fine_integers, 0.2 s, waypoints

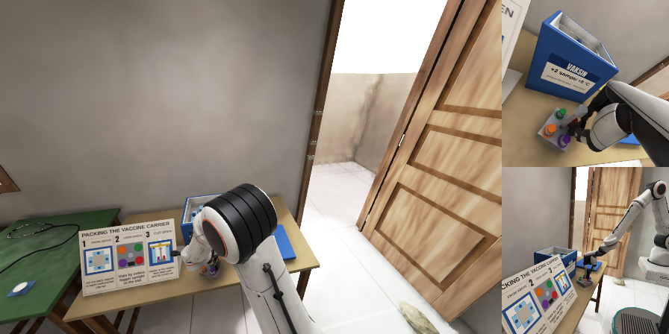R 579 142 109, 5 -5 -100, 87 -48 6, 9, tips 22 45 176, 23 85 178, 9 64 89, -15 61 80, -31 60 72. Base. Camera 29 130 899, 84 -26 -47, -30 -96 0
57902,14248,10940,26530,15597,260,860,2243,4462,17643,2270,8459,17797,937,6445,8908,-1476,6100,7971,-3142,5961,7207,0,0,0

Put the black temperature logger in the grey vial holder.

57882,14316,10623,27170,15331,354,0,2314,5680,17336,2410,7166,17337,928,6450,8904,-1507,6143,7948,-3082,5956,7199,4,-9,0
